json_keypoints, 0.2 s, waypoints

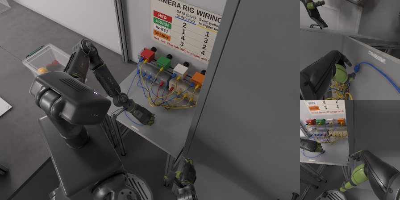R 312 -145 136, -14 61 -78, 98 22 0, 96, tips 15 -12 123, 21 106 124, 4 106 125, -13 107 122, -28 104 102. L 380 175 33, 61 4 -79, -7 100 0, 13, tips 15 -27 124, 15 -66 125, 7 -44 74, -10 -40 66, -21 -39 59. Base. Camera 61 -356 1085, 30 50 -81, 85 -53 -1
{"right": {"points": [328.6, -218.2, 229.2, 255.3, -157.4, 136.0, 368.5, -132.2, 135.5], "thumb": [15.0, -12.0, 123.1], "index": [21.1, 105.7, 124.2], "middle": [4.0, 106.2, 125.3], "ring": [-12.5, 106.7, 121.6], "little": [-28.1, 104.4, 102.2]}, "left": {"points": [306.0, 170.1, 127.8, 378.5, 191.8, 33.2, 380.8, 159.2, 33.1], "thumb": [14.9, -27.4, 124.3], "index": [15.0, -66.4, 125.3], "middle": [6.7, -43.8, 74.1], "ring": [-9.6, -40.0, 65.6], "little": [-21.4, -39.4, 59.2]}, "base": [0.0, 0.0, 0.000]}

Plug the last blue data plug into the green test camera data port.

{"right": {"points": [328.7, -218.1, 229.0, 255.3, -157.4, 135.8, 368.6, -132.4, 135.0]}, "left": {"points": [305.7, 169.5, 108.2, 377.7, 191.9, 13.4, 380.3, 159.2, 13.3], "thumb": [14.9, -27.5, 124.3], "index": [14.4, -66.1, 125.2], "middle": [6.6, -43.3, 74.6], "ring": [-9.7, -40.1, 65.8], "little": [-21.2, -39.4, 59.3]}, "base": [-0.1, -0.3, 0.000]}
